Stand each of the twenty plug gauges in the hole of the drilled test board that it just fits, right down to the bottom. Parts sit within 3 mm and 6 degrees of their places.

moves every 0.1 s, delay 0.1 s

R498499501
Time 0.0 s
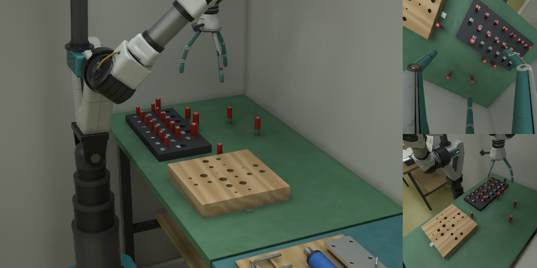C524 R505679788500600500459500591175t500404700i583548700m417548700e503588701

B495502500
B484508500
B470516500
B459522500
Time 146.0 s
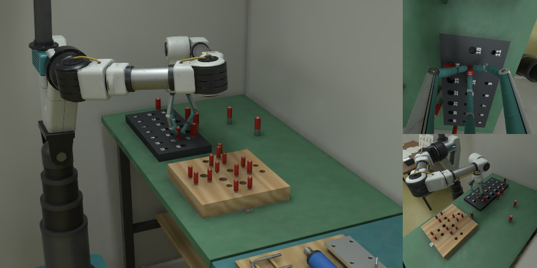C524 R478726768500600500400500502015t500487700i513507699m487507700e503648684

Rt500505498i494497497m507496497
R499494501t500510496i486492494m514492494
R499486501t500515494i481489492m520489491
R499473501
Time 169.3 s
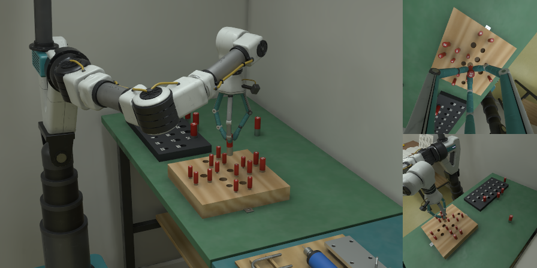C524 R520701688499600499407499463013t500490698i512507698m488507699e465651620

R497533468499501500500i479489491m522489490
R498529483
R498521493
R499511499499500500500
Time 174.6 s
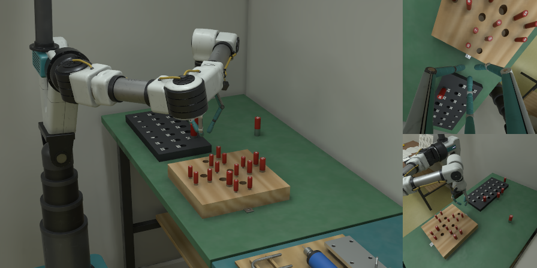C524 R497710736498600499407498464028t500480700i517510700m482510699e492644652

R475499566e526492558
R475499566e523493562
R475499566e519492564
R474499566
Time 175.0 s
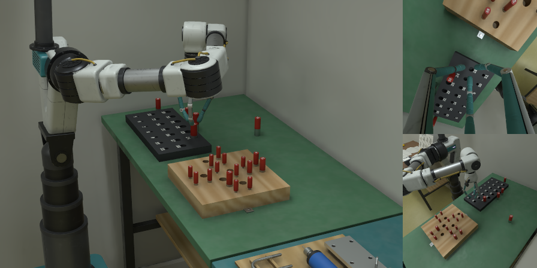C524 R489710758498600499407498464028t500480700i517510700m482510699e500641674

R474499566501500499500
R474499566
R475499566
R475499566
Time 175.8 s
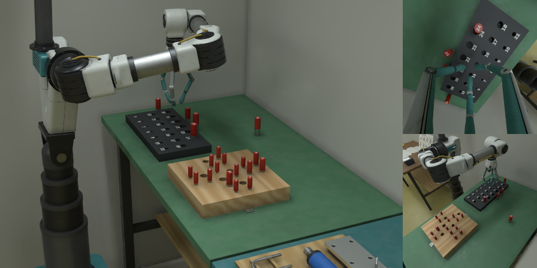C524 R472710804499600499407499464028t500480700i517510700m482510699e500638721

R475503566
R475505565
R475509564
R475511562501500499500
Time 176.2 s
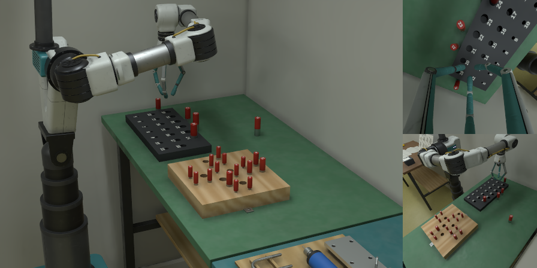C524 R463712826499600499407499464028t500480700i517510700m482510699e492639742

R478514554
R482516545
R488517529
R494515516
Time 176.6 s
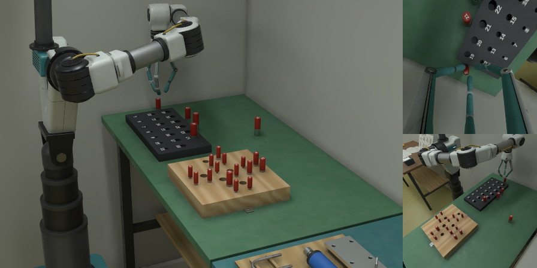C524 R458716841500600499407499464028t500480700i517510700m482510699e483643757

R497509506
hold
hold
hold
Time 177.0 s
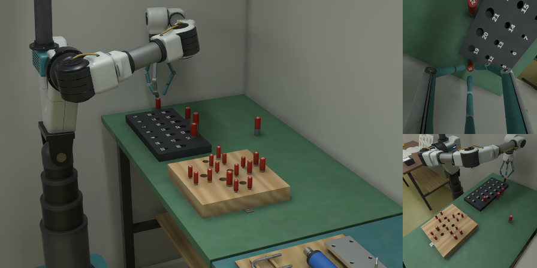C524 R457719844500600500407500464028t500480700i517510700m482510699e482644758

hold
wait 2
R499500499
hold
hold
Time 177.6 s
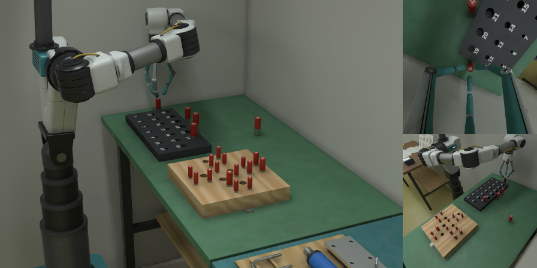C524 R457720843500600500407500464028t500480700i517510700m482510699e483644758

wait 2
R499503500
R500508500
R500515501
R499520501
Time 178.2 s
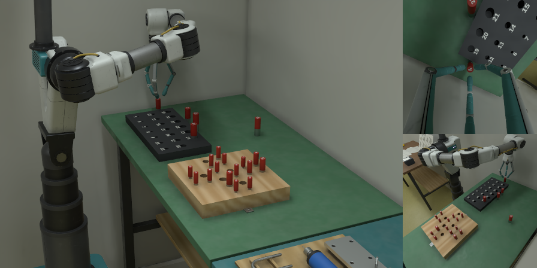C524 R457722843500600500407500464028t500480700i517510700m482510699e483645758

R499518501
R499514500
hold
hold
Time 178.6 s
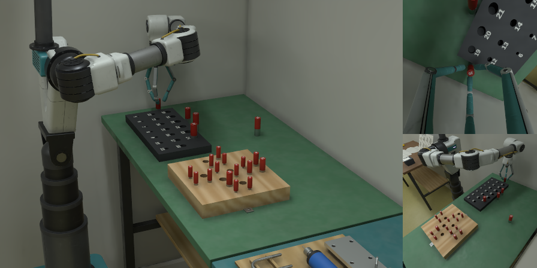C524 R457727843500600500407500464028t500480700i517510700m482510699e483648758

hold
hold
R499500500t500505500i495497500m504498500
R499501500
Rt500505500i495497500m504498500
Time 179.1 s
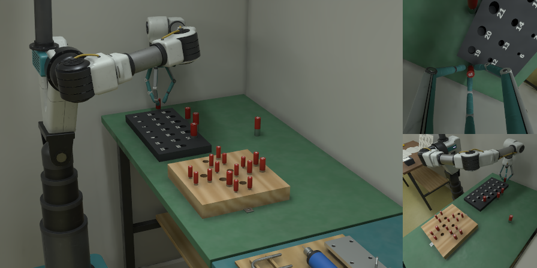C524 R457728843500600500407500464021t500484700i514508700m484509699e483648758

Rt500504500i497498500m500501500
Rt500504498i494497497m505497498
R499498500t500509496i486493494m513492495
R499493500t500515494i479488490m522488491
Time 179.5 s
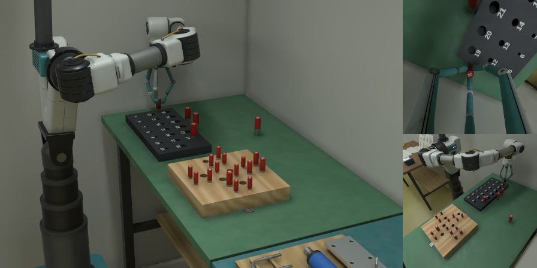C524 R457728843500600500407500464015t500488698i511506699m485508699e483649758

R498485500i479488491m522488491
R498471500t500509497i486492494m515493494
R499461498
R503454490500501500500t500509497i485492494m516492494
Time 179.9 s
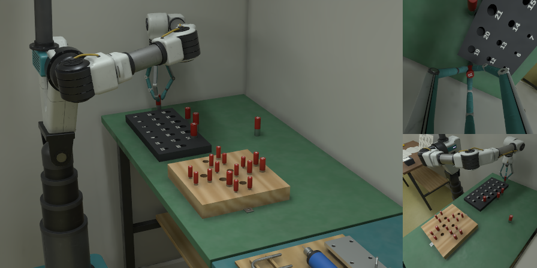C524 R457721843500600500407500464015t500488698i512506699m486508699e483645758

R506453480500502500500t500511496i482491493m518490493
R511459465499504500500t500513496i480490492m520489492
R515467453499505500500t500514495i479489491m521488491
R519478442499506500500
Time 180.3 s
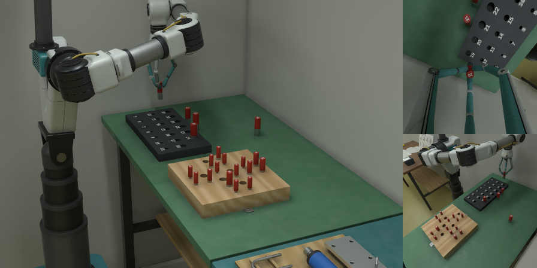C524 R461706832500600500405500468014t500488698i511506699m486508699e488637749

R521488437500507500500e528490440
R521494435500508501500
R521498435499508501500
R520498435499509501500
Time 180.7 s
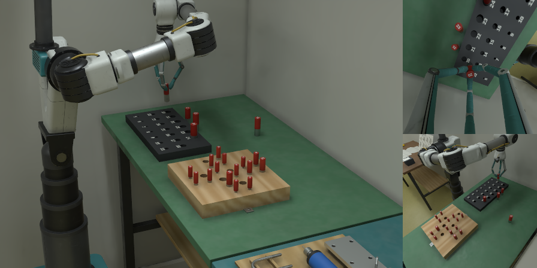C524 R468704813500600501403500476014t500488698i511506699m486508699e497634728

R521499436499509501500
R521499436499509500500
R521499436499509500500
R521499436499510500500
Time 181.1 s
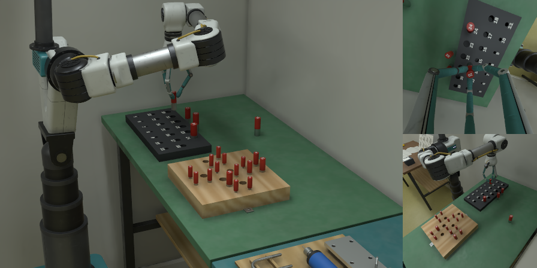C524 R477704789500600501401500487014t500488698i511506699m486508699e502635706

R520498436499510501500
R520498436499510501500
R520498436498510501500e492506430
R521499436499509500500e486506430
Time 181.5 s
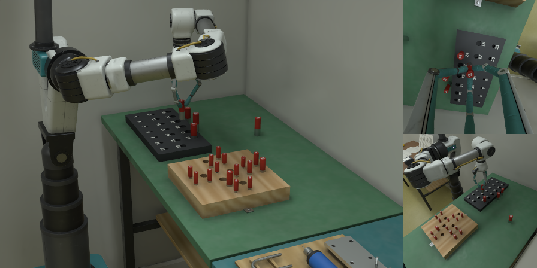C524 R485704767499600501400499499014t500488698i511506699m486508699e501638682

R521499436499509500500e482507430
R521499435499509500500e478510431
R521499435499509501500e474512433
R521499436499508501500e471513436
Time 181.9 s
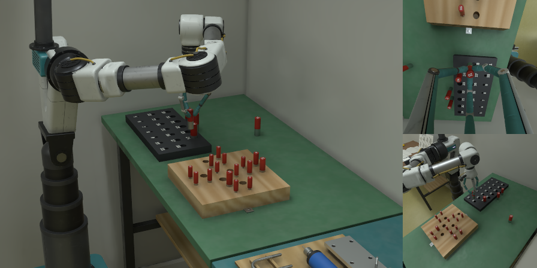C524 R491704748498600501400498508014t500488698i511506699m486508699e495640659

R521500437499507500500e468513440
R520504438499506500500e465512444
R518509442499506500500t500513495i479490491m522488490e466514450
R515516452499505500500
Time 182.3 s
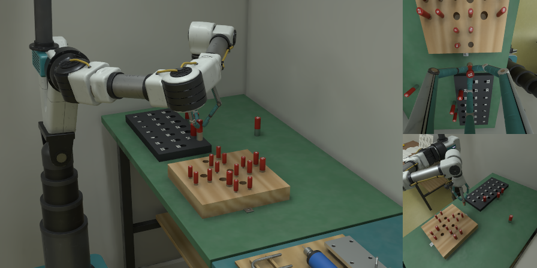C524 R499706727498600501401498516014t500488698i511506699m486508699e484644640

R511519465
R506520480
R502516491
R499510498
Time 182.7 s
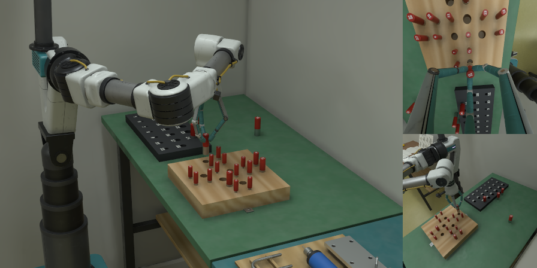C524 R502713717498600500402498518014t500488698i511506699m486508698e479648633

hold
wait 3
R499498501
R499498502
R499497502
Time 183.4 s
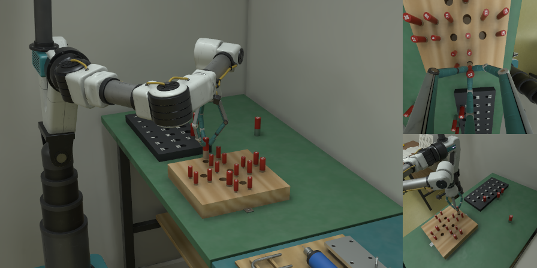C524 R502714717498600500402498518014t500488698i511506699m486508698e479649633

hold
hold
hold
R498502499501500500500
R498505498502500501500
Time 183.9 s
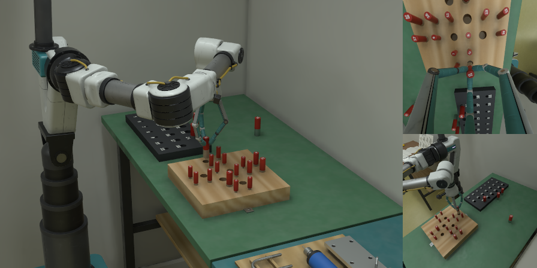C524 R502714718498600500402498518014t500488698i511506699m486508698e479649633

R498507498
R498507499t500512496i478491491
R499506500
R499505501
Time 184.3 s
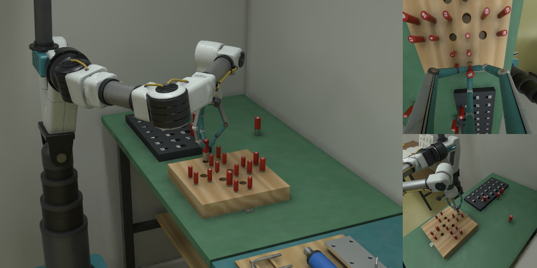C524 R502716717497600502402497518014t500488698i511506699m486508698e477650632

R499504500
R498503501
hold
R498500501
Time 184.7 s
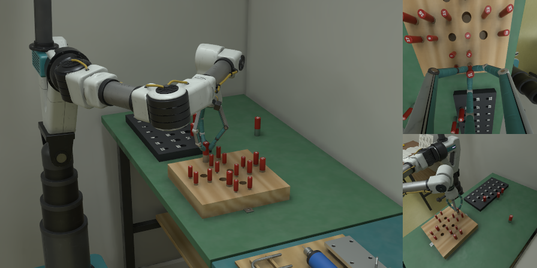C524 R502718717497600502402497518014t500488698i511506699m486508699e477650632

hold
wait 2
R499502501
R499506501
R499508500
